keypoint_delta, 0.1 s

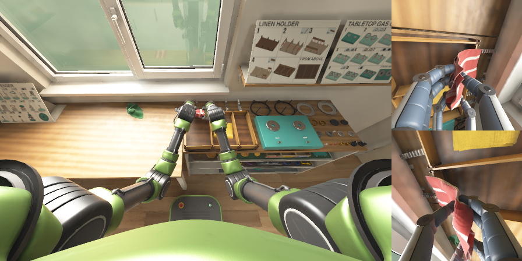R 62 712 569, -20 91 36, -7 35 -93, 1, tips 0 -6 147, 12 12 148, -12 12 148. L -29 686 552, 7 93 36, -1 -37 93, 0, tips 0 5 147, 12 -12 148, -12 -12 148. Base. Head 0 58. Camera 1646, 0 85 53, 100 0 0

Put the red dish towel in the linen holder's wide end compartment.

R500525496500506485501502493t500533478i500471485m500473487 L499525490501505489500503489t500468478i500527486m500529485 B500500500
